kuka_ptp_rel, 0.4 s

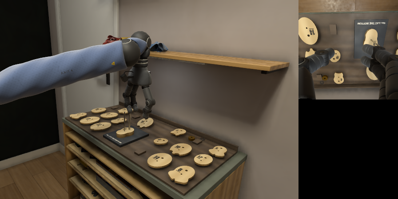R joints 35 6 30 75 -33 -111 -67, 871 -522 161, 2 1 -100, 33 94 1, 60, tips 0 -42 177, 15 40 178, -15 40 178. Torso joints 946. Base. Camera 195 -949 441, 84 47 -28, 50 -86 4

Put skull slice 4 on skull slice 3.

PTP_REL {A1 -2.81, A2 3.32, A3 -0.52, A4 -5.54, A5 0.21, A6 7.33, A7 1.15}
GRIP(60.3)
